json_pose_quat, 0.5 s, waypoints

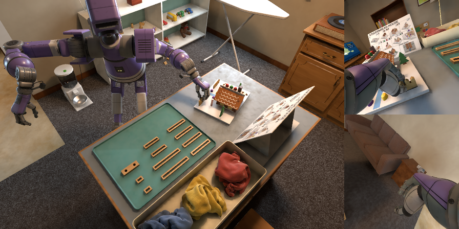R 458 -367 1002, 0 0 -100, 90 -43 0, 34, tips 15 22 125, 24 71 126, 6 71 125, -10 40 66. L 197 512 868, 29 6 -95, -50 -84 -21, 3, tips 15 -38 124, 24 -56 126, 6 -57 126, -11 -43 56. Base. Camera 1143 317 1816, -65 1 -76, 1 100 -1
{"right": {"position": [0.458, -0.367, 1.002], "rotation": [0.001, -0.845, -0.535, -0.001], "gripper": 0.034, "thumb": [0.015, 0.022, 0.125], "index": [0.024, 0.071, 0.126], "middle": [0.006, 0.071, 0.125], "ring": [-0.010, 0.040, 0.066]}, "left": {"position": [0.197, 0.512, 0.868], "rotation": [0.071, -0.950, 0.274, -0.134], "gripper": 0.003, "thumb": [0.015, -0.038, 0.124], "index": [0.024, -0.056, 0.126], "middle": [0.006, -0.057, 0.126], "ring": [-0.011, -0.043, 0.056]}, "base": [0.000, 0.000, 0.000]}

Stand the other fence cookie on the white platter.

{"right": {"position": [0.458, -0.367, 1.001]}, "left": {"position": [0.198, 0.509, 0.866], "rotation": [0.070, -0.949, 0.278, -0.134], "gripper": 0.000, "thumb": [0.018, -0.054, 0.118], "index": [0.022, -0.046, 0.122], "middle": [0.005, -0.051, 0.123]}}
